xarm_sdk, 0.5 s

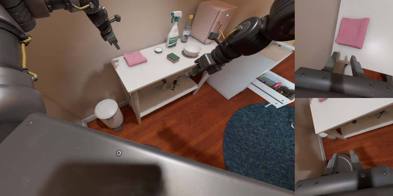R 508 -84 1001, 15 43 -89, 67 -70 -22, 35. L 697 395 971, 45 -2 -89, -69 -64 -34, 40. Camera 118 19 1322, 53 15 -83, 27 -96 0
right.set_servo_cartesian([507.8, -83.6, 1000.6, -165.8, -23.5, 38.0])
right.set_gripper_position(269)
left.set_servo_cartesian([697.0, 394.7, 971.3, -159.4, -17.7, -53.8])
left.set_gripper_position(310)

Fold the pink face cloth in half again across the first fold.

finish()
